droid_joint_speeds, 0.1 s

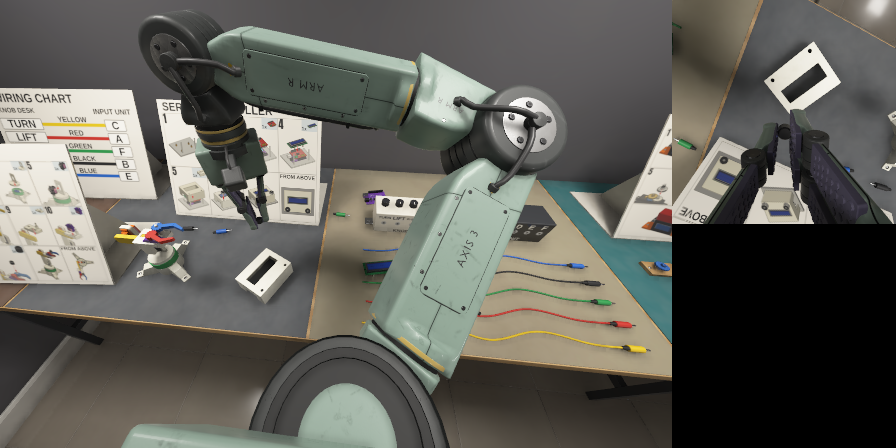R joints 35 116 -63 118 -53 102 -114, 516 186 173, -2 -4 -100, -44 90 -3, 10. Torso joints 571. Base. Camera 235 8 478, 66 7 -75, 10 -99 0

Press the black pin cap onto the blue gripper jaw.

[-0.86, 0.04, 0.07, -0.31, -0.20, 0.17, 0.15, 1.00, 0.011, 0.000, 0.000, 0.00]
